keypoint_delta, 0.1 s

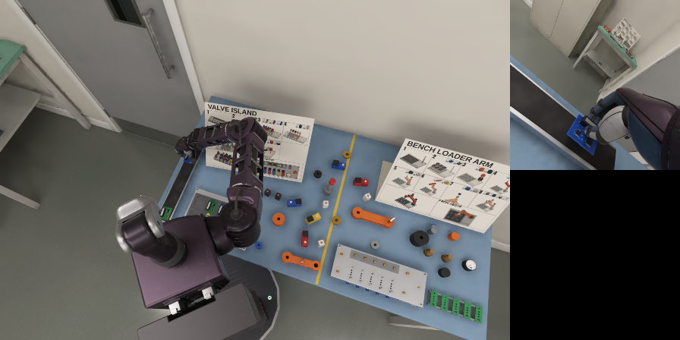R -328 1183 604, 0 100 0, -94 0 34, 7, tips 13 29 104, 19 49 106, 5 49 105, -8 34 49, -17 33 44. Base. Camera 2076, -3 91 41, 100 3 0

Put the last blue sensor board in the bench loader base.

R503471463494499502508499497t501512496i499493498m499494498r500500500l500500500 B500500500
